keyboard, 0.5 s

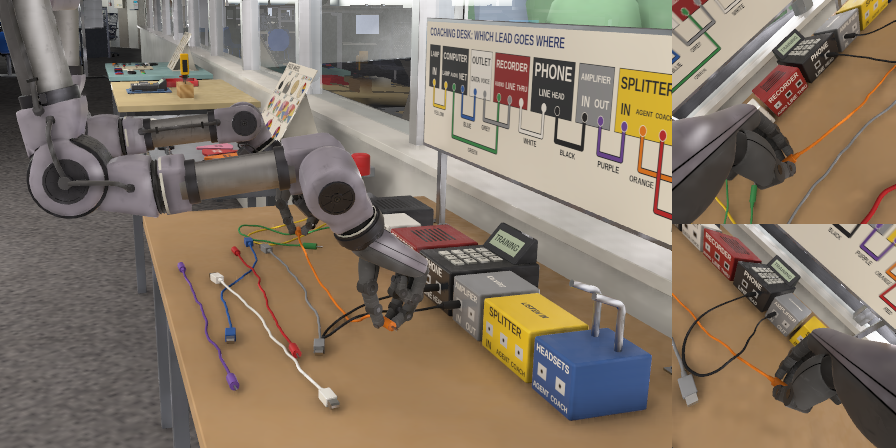R 67 412 1060, -5 100 2, 85 3 52, 7, tips 15 37 124, 21 59 125, 5 58 125, -12 42 56, -28 40 51. L -69 412 1520, -1 100 -2, -100 -1 -1, 6, tips 15 -36 124, 21 -58 125, 5 -57 125, -12 -43 56, -28 -40 51. Base. Camera 1291, 0 26 97, 100 0 0

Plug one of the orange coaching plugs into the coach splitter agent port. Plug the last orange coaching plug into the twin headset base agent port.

R> a17 r5 i4 q20 l3 x7 L> a13 r5 s20 k2 e20 l4 x6
